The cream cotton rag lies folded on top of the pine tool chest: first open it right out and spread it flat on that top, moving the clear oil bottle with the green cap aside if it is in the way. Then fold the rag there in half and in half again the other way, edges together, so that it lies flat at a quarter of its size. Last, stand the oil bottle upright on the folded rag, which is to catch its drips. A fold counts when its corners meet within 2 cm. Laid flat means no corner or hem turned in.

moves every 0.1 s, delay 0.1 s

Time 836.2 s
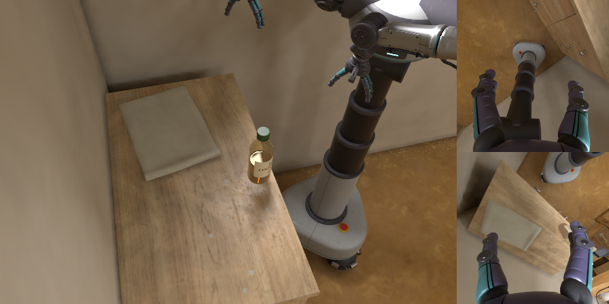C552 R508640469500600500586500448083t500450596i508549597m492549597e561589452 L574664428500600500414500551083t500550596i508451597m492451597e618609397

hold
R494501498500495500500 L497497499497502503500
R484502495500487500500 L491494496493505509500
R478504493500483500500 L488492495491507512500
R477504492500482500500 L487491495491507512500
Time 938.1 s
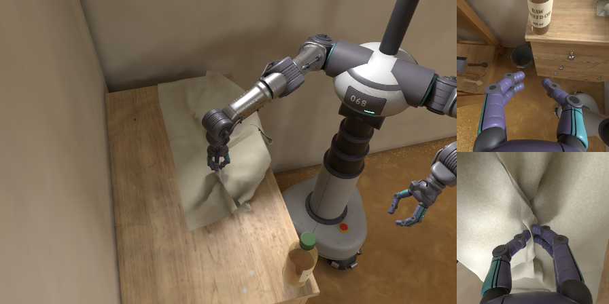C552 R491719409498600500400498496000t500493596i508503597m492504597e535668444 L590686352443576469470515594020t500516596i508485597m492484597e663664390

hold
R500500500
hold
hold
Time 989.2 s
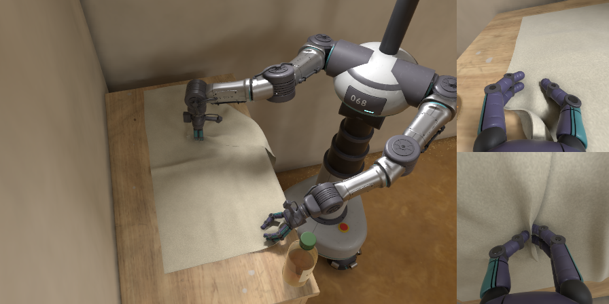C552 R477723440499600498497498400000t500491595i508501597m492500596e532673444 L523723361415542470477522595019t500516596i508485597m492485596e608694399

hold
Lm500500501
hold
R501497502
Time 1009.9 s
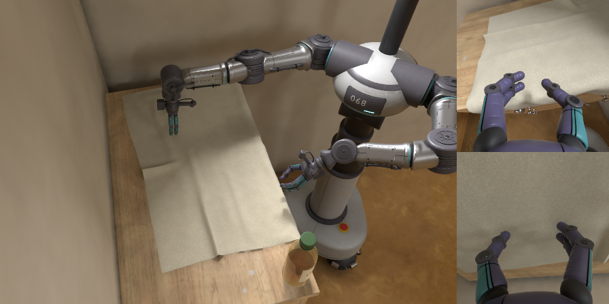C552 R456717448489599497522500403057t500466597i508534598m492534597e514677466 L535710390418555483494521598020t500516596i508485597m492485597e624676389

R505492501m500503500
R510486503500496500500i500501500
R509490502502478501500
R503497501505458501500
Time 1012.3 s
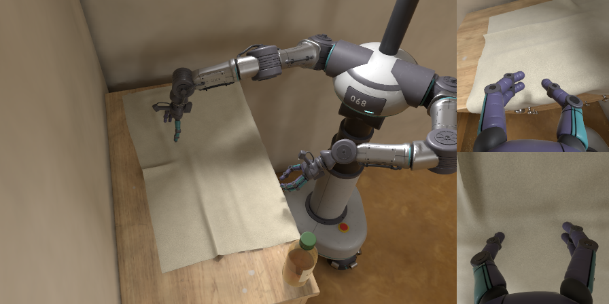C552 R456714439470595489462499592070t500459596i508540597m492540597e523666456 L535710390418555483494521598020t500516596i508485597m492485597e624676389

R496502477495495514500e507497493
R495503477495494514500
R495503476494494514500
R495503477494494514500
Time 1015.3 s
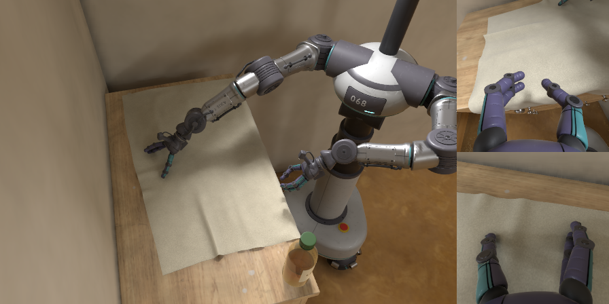C552 R446723416430561462448494585083t500448595i508549597m492549598e523675453 L535710390418555483494521598020t500516596i508485597m492485597e624676389

R490501499498499505500m500500497
R491501499498500505500t500502501m500501498
R491501498497500505500m500502501
R490501499497499505500
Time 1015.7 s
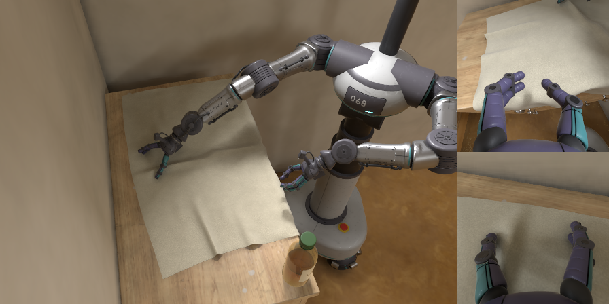C552 R442723415427554459448493585083t500449595i508549597m492548595e520680455 L535710390418555483494521598020t500516596i508485597m492485597e624676389

R489500500498499505500t500503502
R487498502497501505500
R492500498498500504500m500499501e495531514
R499502496499499502500t500501500e496522511
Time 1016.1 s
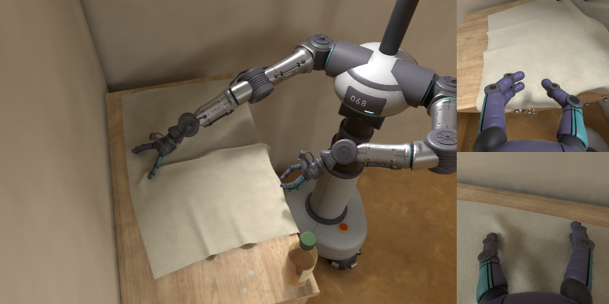C552 R437723415423547457448494585083t500450597i508549597m492550596e518688458 L535710390418555483494521598020t500516596i508485597m492485597e624676389

Rt500499499
hold
Rt500498499
Rt500498499
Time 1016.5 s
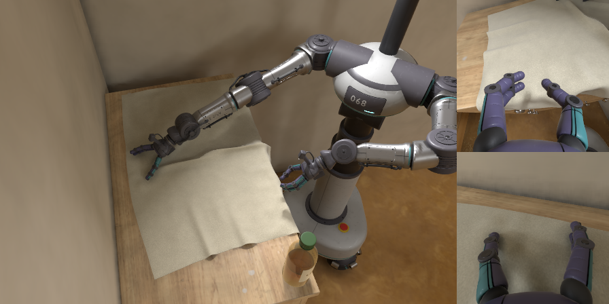C552 R437723414423545455447493585083t500452597i508549597m492550596e517694461 L535710390418555483494521598020t500516596i508485597m492485597e624676389

Rt500498499
Rt500498499
Rt500498499
Rm500498501
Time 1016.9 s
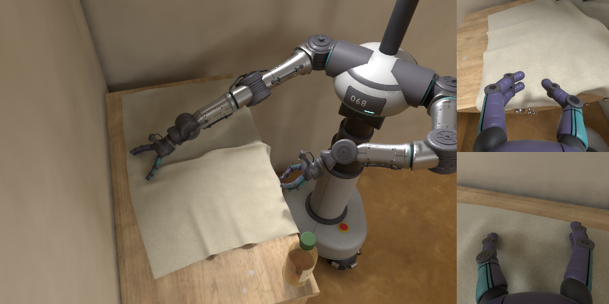C552 R437723414423545456447493585083t500450596i508549597m492550596e517694461 L535710390418555483494521598020t500516596i508485597m492485597e624676389

hold
Rt500499500
hold
L499501500
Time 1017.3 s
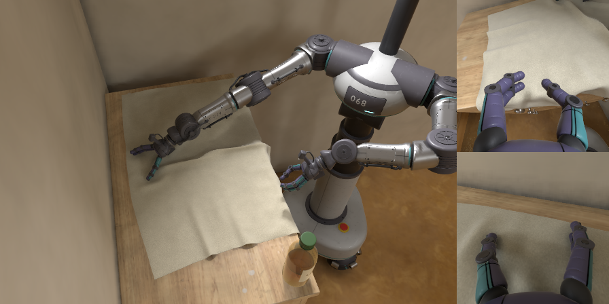C552 R437723414423545456447493585083t500449596i508549597m492550597e517694461 L535710390418555483494521598020t500516596i508485597m492485597e624676389

Rm500498501 L488509498500501501500
L474520495500502502500
Rt500501500 L477523495500502502500
Rm500497501 L489521497
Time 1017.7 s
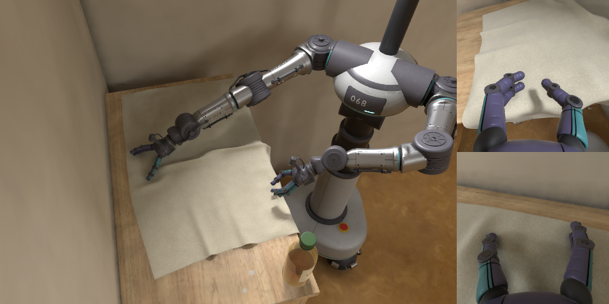C552 R437723414423545456447493585083t500449596i508549597m492550597e517694461 L528716389417553485496521598020t500516596i508485597m492485597e619679391

L496516499
L499511500
L500506500
Rt500501501
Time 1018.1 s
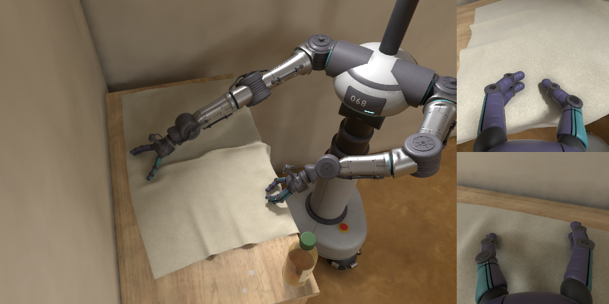C552 R437723414423545456447493585083t500449595i508549597m492549597e517694461 L527723389416553485496521598020t500516596i508485597m492485597e616685392

L500501497
L499501494500498500500t500500501
L498501492500497501500
L498501491500498501500
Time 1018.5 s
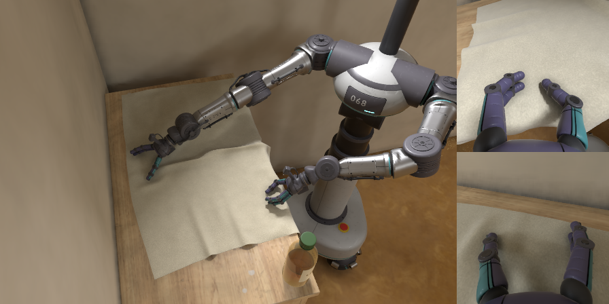C552 R437723414423545456447493585083t500449596i508549597m492549597e517694461 L526723387416553484495521598020t500516596i508485597m492485597e616685393

Rt500502500 L498501491500498500500
L498501491499497500500
L498501491499497501500
Rm500499501 L498501491t500499500
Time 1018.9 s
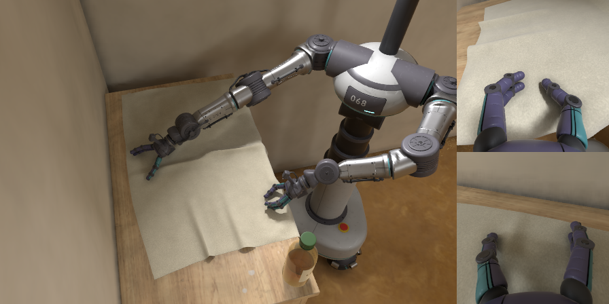C552 R437723414423545455447493585083t500450596i508549597m492549597e517694461 L526723383416551481491521597020t500516596i508485597m492485597e615685393

Rt500501501 L499501491500498500500
L499501492500497500500
L498501491499497501500
L498501491499498501500
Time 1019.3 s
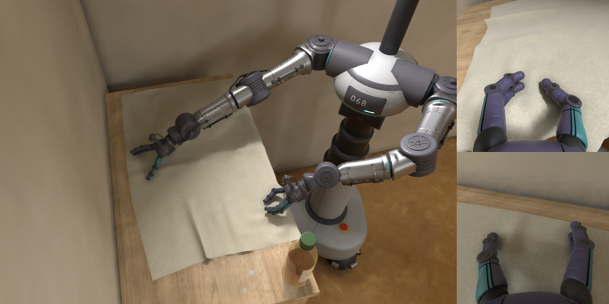C552 R437723414423545456447493585083t500450596i508549597m492549597e517694461 L525723380416551478487521597020t500516596i508485597m492485597e614686394

Rm500498500 L498501494
L499501498500499500500t500499499
hold
Rm500499500
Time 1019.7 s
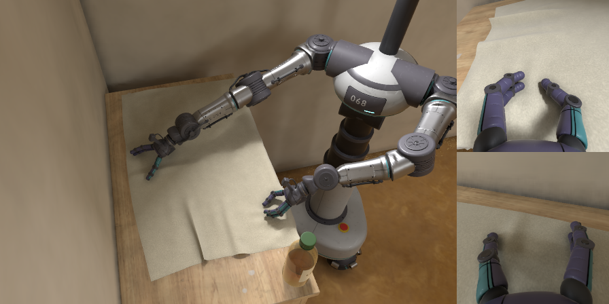C552 R437723414423545455447493585083t500450596i508549597m492549597e517694461 L524723378416550477486521597019t500516596i508485597m492485597e613686394

hold
hold
hold
Lm500499500
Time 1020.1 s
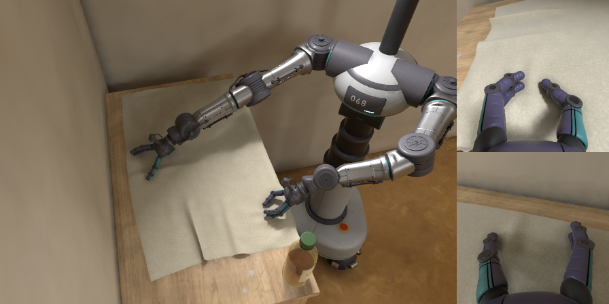C552 R437723414423545455447493585083t500450596i508549597m492549597e517694461 L524723378416550477486521597019t500516596i508485597m492485597e613686394

Rt500500499 Lt500500501
hold
hold
hold
Rt500500501
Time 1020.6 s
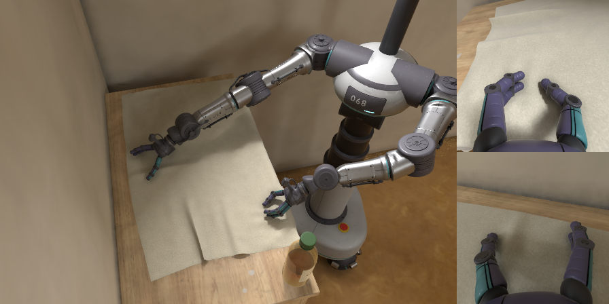C552 R437723414423545456447493585083t500450595i508549597m492549597e517694461 L525723378416550477486521597019t500516596i508485597m492484597e613686394

hold
R497499504e501495500 L499501502
R495500510500501501500m500500501e499486497 L497501507500501499500t500501500
R496501511500502501500e499483498 L495500511500502499500
R496501511500502500500e497490504 L494500513500502500500m500501500
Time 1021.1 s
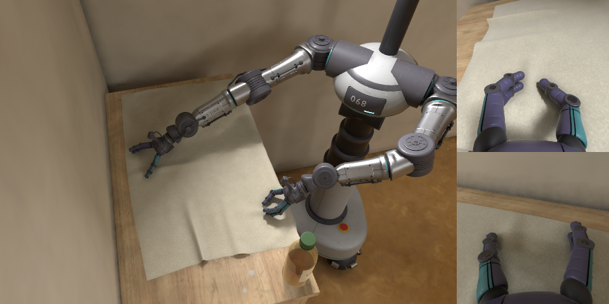C552 R435723417422544456448493585083t500449596i508549597m492549597e517691461 L524723380416550478487521597018t500514596i508485597m492484597e613686394

R495501512500502500500 L495500514500502500500t500503501
R494501513499502501500 L495500514500502500500
R494501513499502501500t500502500m500501499 L494500513500502500500t500504501
R494501514500502500500t500502501 L494500513500502500500
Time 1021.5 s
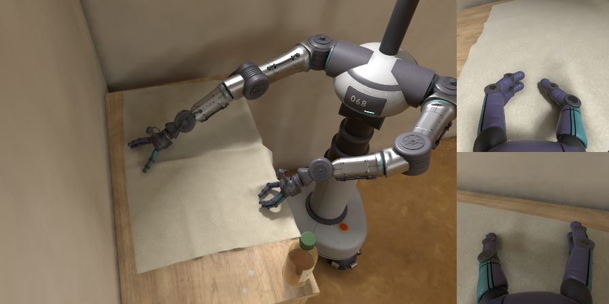C552 R433723422420543458451493587083t500449596i508549597m492548598e515688463 L522723386416550480490521597018t500515596i508485597m492484597e611687395

R493501514500502500500 L495500513500502500500
R493501513500502501500t500502501m500502499 L495501513500502500500
R493501513500502501500m500502499 L495501512500502500500t500503500
R494501514500503500500 L495501513500502500500t500504500
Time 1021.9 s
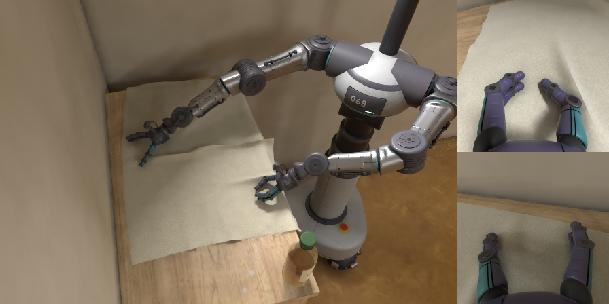C552 R430723427418542461453493588083t500449596i508549597m492549597e513687466 L519723391415550483492521597019t500515596i508485597m492485597e609687397

R494501514500503500500 L495500513500502500500e495505504
R493501514499502501500 L495500513500503500500t500504501
R493501514499502501500 L495500513
R493501514500502501500t500503500 L495501513499502500500
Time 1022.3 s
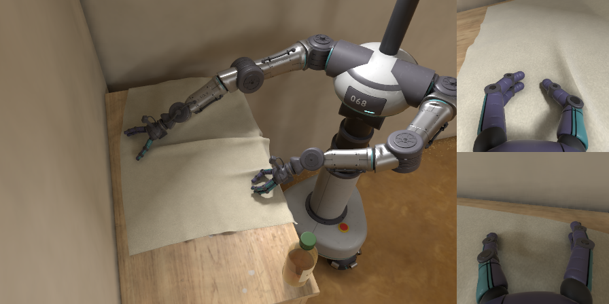C552 R428723433417541463457494590083t500450596i508549597m492549597e512688470 L517723397414550486496521598021t500517596i508485597m492485597e608688398

R493501513500502501500 L495501513500502500500t500502501
R494501513500502501500 L495501513500502500500
R495501511500502500500 L496500510
Rt500501501 L498500505500501500500
